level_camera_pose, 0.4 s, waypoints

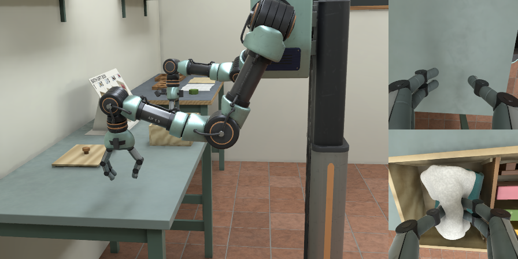R -103 472 2091, -2 99 -10, 14 10 98, 21, tips 0 -18 144, 12 20 145, -12 20 146. L -226 478 1394, 3 98 17, 99 -1 -12, 50, tips 0 34 146, 12 -33 147, -12 -33 147. Base. Camera 563, -1 24 97, 100 2 0
R474618773498599490514510598021t500500500i500500500m500500500 L444619598503598517599499488050t500500500i500500500m500500500 B500500500

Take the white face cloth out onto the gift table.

R474618772498599490514510598007t500501501i500498500m500498501 Lt500501500
